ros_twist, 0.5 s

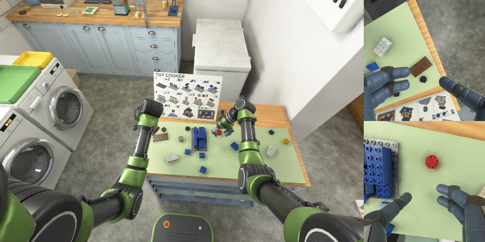R 599 -176 101, 0 0 -100, 28 -96 0, 43, tips 0 -31 146, 12 29 146, -12 29 147. L 542 226 186, 0 0 -100, 49 87 0, 44, tips 0 31 129, 12 -30 130, -12 -30 131. Base. Camera 106 6 932, 56 5 -83, 9 -100 0

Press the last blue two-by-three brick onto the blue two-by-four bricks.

right_twist: {linear: {x: -0.052, y: -0.147, z: -0.072}, angular: {x: 0.00, y: 0.00, z: 0.62}}
right_gripper: {position: 0.043}
right_thumb: {thumb_x: 0.000, thumb_y: 0.000, thumb_z: 0.000}
right_index: {index_x: 0.000, index_y: 0.000, index_z: 0.000}
right_middle: {middle_x: 0.000, middle_y: 0.000, middle_z: 0.000}
left_twist: {linear: {x: 0.000, y: -0.001, z: 0.000}, angular: {x: 0.00, y: 0.00, z: 0.00}}
left_gripper: {position: 0.044}
left_thumb: {thumb_x: 0.000, thumb_y: 0.000, thumb_z: 0.000}
left_index: {index_x: 0.000, index_y: 0.000, index_z: 0.000}
left_middle: {middle_x: 0.000, middle_y: 0.000, middle_z: 0.000}
cmd_vel: {linear: {x: 0.000, y: 0.000}, angular: {z: 0.000}}
